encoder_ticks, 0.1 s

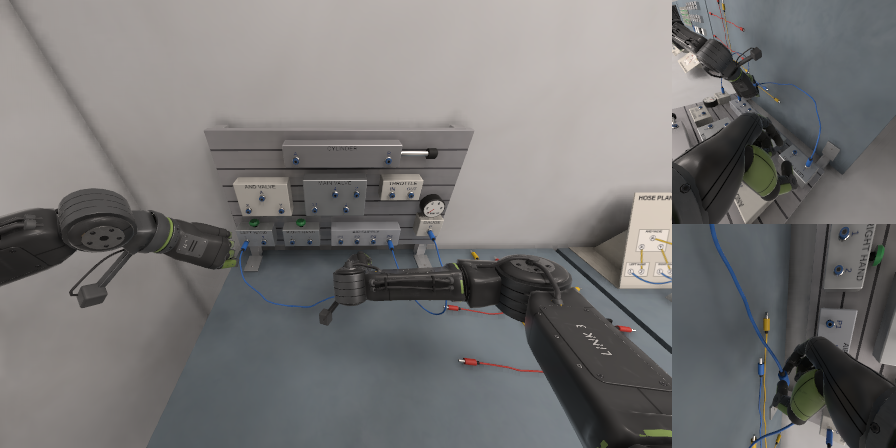R joints 76 20 -99 102 23 -92 42, 530 -97 928, 29 -66 -70, 88 47 -8, 3, tips 18 33 106, 18 58 108, 7 45 64, -10 43 57, -21 41 52. L joints 115 74 -107 125 86 -54 -64, 468 267 1093, 73 24 -64, 7 90 42, 13, tips 17 -27 107, 17 -67 108, 6 -43 74, -10 -41 66, -21 -39 60. Torso joints 463. Base. Head 0 37. Camera 110 2 1445, 80 0 -61, 0 -100 0
2913,2281,921,3203,2306,997,2526,3,18,33,106,18,58,108,7,45,64,-10,43,57,-21,41,52,3359,2888,828,3467,3029,1434,1314,13,17,-27,107,17,-67,108,6,-43,74,-10,-41,66,-21,-39,60,463,0,0,2048,2048,2471

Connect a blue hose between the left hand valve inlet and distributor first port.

2930,2293,922,3224,2318,1048,2469,0,18,36,105,20,53,105,7,45,64,-10,43,56,-21,41,52,3359,2888,828,3467,3029,1434,1315,13,17,-27,106,17,-67,108,6,-43,75,-10,-40,65,-21,-39,60,463,0,0,2048,2047,2471
